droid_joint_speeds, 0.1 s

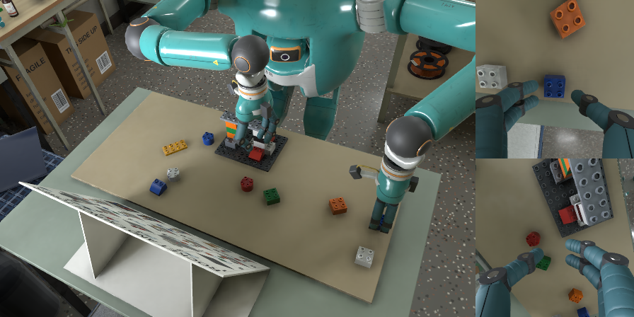R joints 118 31 -66 89 94 -100 -71, 473 50 126, 0 0 -100, -90 44 0, 29, tips 0 -24 146, 12 22 147, -12 22 147. L joints 112 86 -90 97 101 -77 34, 525 355 52, 0 0 -100, -100 0 0, 43, tips 0 31 145, 12 -30 147, -12 -29 147. Torso joints 381. Base. Camera 1056 305 784, -59 -31 -75, -38 92 -8

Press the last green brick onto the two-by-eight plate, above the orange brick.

[0.00, -0.30, -0.11, -0.54, -0.16, 0.11, 0.37, 0.68, 0.000, 0.000, 0.000, 0.000, 0.000, 0.000, 0.000, 0.000, 0.000, 0.00, 0.00, 0.00, 0.01, 0.00, 0.00, 0.00, 0.66, 0.000, 0.000, 0.000, 0.000, 0.000, 0.000, 0.000, 0.000, 0.000, 0.000, 0.000, 0.000, 0.00]
